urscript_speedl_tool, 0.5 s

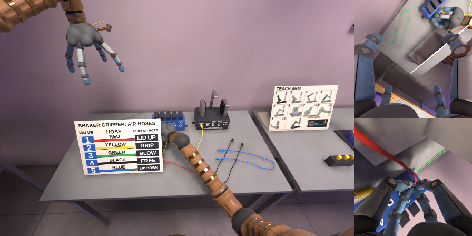R -123 723 652, -52 46 72, -29 -89 35, 4, tips 0 -14 177, 14 8 177, 0 9 175, -7 -3 173. L -361 304 635, 0 100 0, 100 0 4, 195, tips 0 110 179, 110 0 179, 0 -110 179, -110 0 179. Base. Camera 781, 0 69 72, 100 0 0

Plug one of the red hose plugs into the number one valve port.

speedl(in_tool([-0.002, -0.001, 0.003, 0.00, 0.00, 0.00]), a=5) # right
rq_move(255) # right
set_thumb([0.000, 0.000, 0.000]) # right
set_index([0.000, 0.000, 0.000]) # right
set_middle([0.000, 0.000, 0.000]) # right
set_ring([0.000, 0.000, 0.000]) # right
speedl(in_tool([0.000, 0.000, 0.000, 0.00, 0.00, 0.00]), a=5) # left
rq_move(0) # left
set_thumb([0.000, 0.000, 0.000]) # left
set_index([0.000, 0.000, 0.000]) # left
set_middle([0.000, 0.000, 0.000]) # left
set_ring([0.000, 0.000, 0.000]) # left
set_base([0.000, 0.000, 0.000])
